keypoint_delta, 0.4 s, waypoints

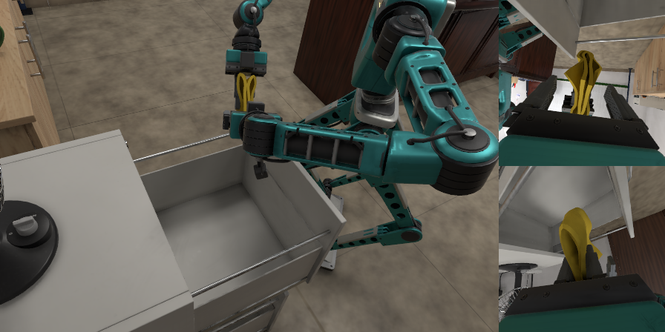R 47 532 672, 3 71 -70, 100 0 4, 18. L 58 519 607, -4 54 84, -100 0 -5, 90. Camera 1326, 8 74 66, 99 -11 0

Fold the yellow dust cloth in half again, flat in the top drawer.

R500500500505500500496500500 L498516513500489506500489507
